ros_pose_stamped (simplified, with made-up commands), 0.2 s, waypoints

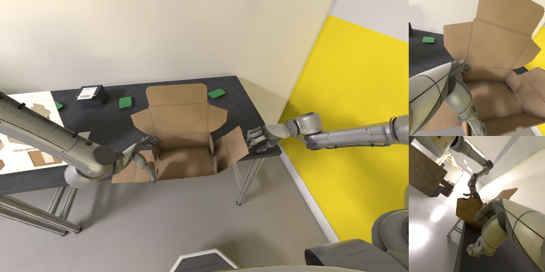R 509 -280 911, 0 59 -81, 1 81 59, 63, tips 12 11 134, 25 90 135, 6 91 135, -11 92 131. L 492 101 938, -4 -74 -67, -100 -3 9, 104, tips 6 39 115, 25 -142 112, 7 -143 113, -11 -143 108. Base. Camera 133 -13 1449, 66 -10 -75, -15 -99 0
right_pose: {position: {x: 0.5086, y: -0.2801, z: 0.9114}, orientation: {x: 0.005, y: 0.950, z: 0.311, w: 0.000}}
right_gripper: {position: 0.0633}
right_thumb: {thumb_x: 0.0120, thumb_y: 0.0106, thumb_z: 0.1342}
right_index: {index_x: 0.0249, index_y: 0.0897, index_z: 0.1353}
right_middle: {middle_x: 0.0061, middle_y: 0.0905, middle_z: 0.1354}
right_ring: {ring_x: -0.0112, ring_y: 0.0921, ring_z: 0.1310}
left_pose: {position: {x: 0.4924, y: 0.1008, z: 0.9381}, orientation: {x: 0.668, y: -0.625, z: 0.260, w: 0.309}}
left_gripper: {position: 0.1037}
left_thumb: {thumb_x: 0.0057, thumb_y: 0.0389, thumb_z: 0.1148}
left_index: {index_x: 0.0248, index_y: -0.1419, index_z: 0.1116}
left_middle: {middle_x: 0.0069, middle_y: -0.1425, middle_z: 0.1125}
left_ring: {ring_x: -0.0115, ring_y: -0.1433, ring_z: 0.1077}
base: {forward: 0.0000, left: 0.0000, turn_left: 0.000}

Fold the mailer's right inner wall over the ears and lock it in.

right_pose: {position: {x: 0.5094, y: -0.2723, z: 0.9191}, orientation: {x: 0.005, y: 0.949, z: 0.316, w: 0.001}}
right_gripper: {position: 0.0648}
right_thumb: {thumb_x: 0.0119, thumb_y: 0.0101, thumb_z: 0.1342}
right_index: {index_x: 0.0249, index_y: 0.0907, index_z: 0.1353}
right_middle: {middle_x: 0.0061, middle_y: 0.0915, middle_z: 0.1354}
right_ring: {ring_x: -0.0113, ring_y: 0.0919, ring_z: 0.1310}
left_pose: {position: {x: 0.4923, y: 0.1006, z: 0.9370}, orientation: {x: 0.668, y: -0.622, z: 0.258, w: 0.316}}
left_thumb: {thumb_x: 0.0059, thumb_y: 0.0390, thumb_z: 0.1147}
left_index: {index_x: 0.0247, index_y: -0.1420, index_z: 0.1116}
left_middle: {middle_x: -0.0003, middle_y: -0.1456, middle_z: 0.1106}
left_ring: {ring_x: -0.0055, ring_y: -0.1367, ring_z: 0.1111}
base: {forward: 0.0000, left: -0.0001, turn_left: 0.000}
